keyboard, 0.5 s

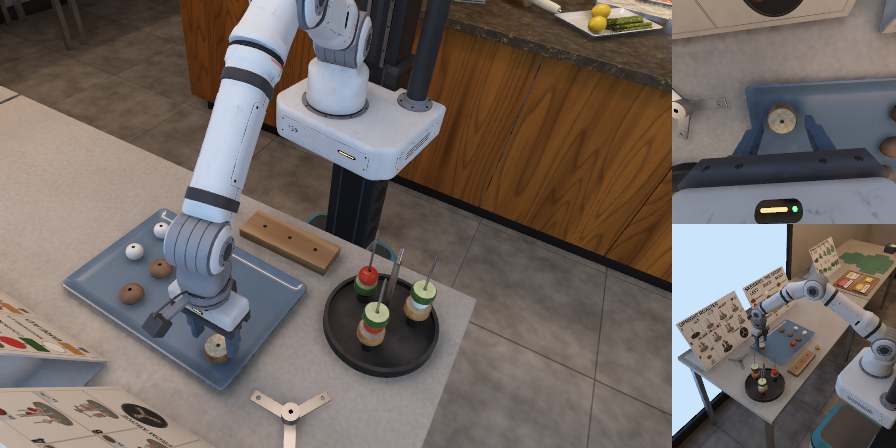R -127 664 399, 0 100 0, -88 0 48, 59. Base. Camera 708, 7 70 71, 99 -10 0

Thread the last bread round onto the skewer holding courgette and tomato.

> d2 f19 s1
